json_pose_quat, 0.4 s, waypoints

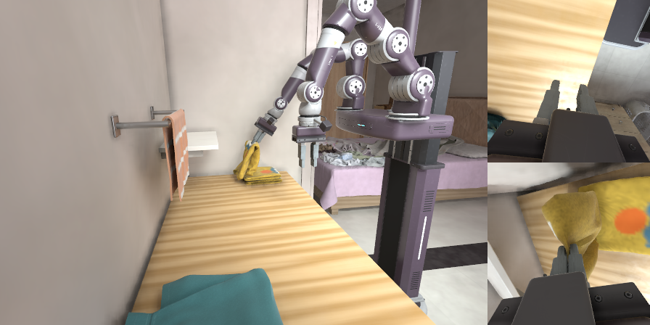R 517 -227 967, 56 -5 -83, -83 0 -56, 6. L 422 219 980, -1 0 -100, -100 0 1, 30. Base. Camera 742 1007 1212, -13 -96 -26, -99 14 -3
{"right": {"position": [0.517, -0.227, 0.967], "rotation": [0.190, -0.673, 0.679, -0.222], "gripper": 0.006}, "left": {"position": [0.422, 0.219, 0.980], "rotation": [0.006, 0.708, -0.706, -0.003], "gripper": 0.030}, "base": [0.000, 0.000, 0.000]}

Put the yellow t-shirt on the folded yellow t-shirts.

{"right": {"position": [0.434, -0.228, 0.897], "rotation": [0.247, -0.643, 0.662, -0.295], "gripper": 0.007}}
